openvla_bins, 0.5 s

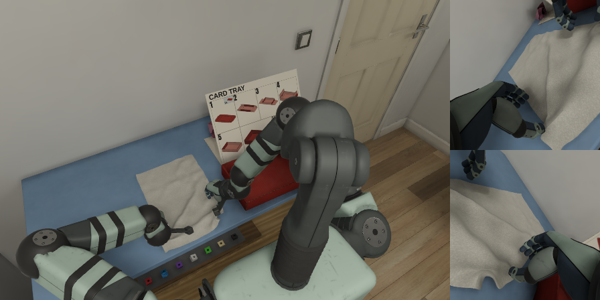R -38 178 1059, -4 66 75, -64 -59 49, 34, tips 13 16 104, 18 61 105, 3 64 105, -10 64 102. L -205 261 977, -3 66 75, 37 70 -61, 51, tips 13 -5 104, 18 -69 105, 3 -69 105, -11 -69 102. Base. Camera 911, 0 -71 -71

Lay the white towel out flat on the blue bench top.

136 96 91 136 110 121 140 128 115 130 128 138 129 128 133 129 128 133 128 120 97 91 138 137 143 148 128 127 128 128 128 128 128 128 128 128 128 128 128 128 128
